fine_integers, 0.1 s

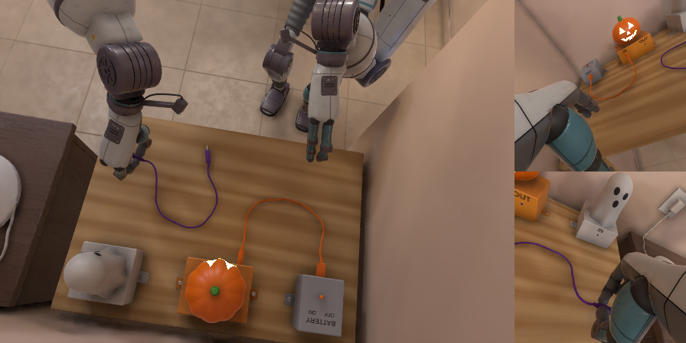R 781 -237 44, -11 -2 -99, 99 -13 -11, 0, tips 24 44 132, 27 69 135, 9 56 78. L 542 101 62, 14 8 -99, -87 -46 -16, 119, tips 21 14 152, 30 -130 154, 6 -130 154. Base. Camera 935 65 793, -31 -5 -95, -41 91 9
78133,-23726,4372,-23093,-20355,1507,0,2404,4383,13189,2734,6883,13477,883,5590,7846,54194,10079,6200,-25663,15458,-1244,11900,2141,1356,15193,2991,-12959,15360,577,-13010,15448,0,0,0

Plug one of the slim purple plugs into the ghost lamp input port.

79678,-23357,4311,-19650,-23482,1996,28,2527,5544,12683,2942,5708,12813,886,5524,7905,54246,10096,6239,-25660,15454,-1247,11900,2142,1353,15194,2991,-12958,15360,577,-13009,15449,12,6,1
